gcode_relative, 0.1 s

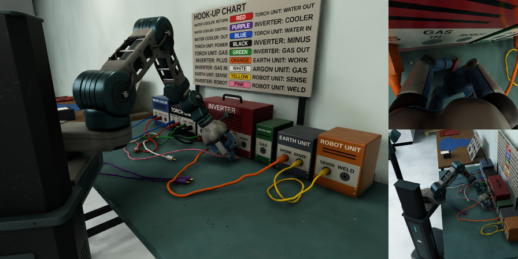R 256 -555 17, -18 -57 -80, -95 31 0, 13, tips 0 -16 157, -13 0 130, 0 16 157, 23 0 97. Base. Camera -619 -305 391, 95 -11 -28, -12 -99 -2

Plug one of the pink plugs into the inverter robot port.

G91 G1 X0.0 Y0.0 Z0.0 A0.0 B0.0 C0.0 S0.0
M100 (thumb) 0.0 1.7 1.3
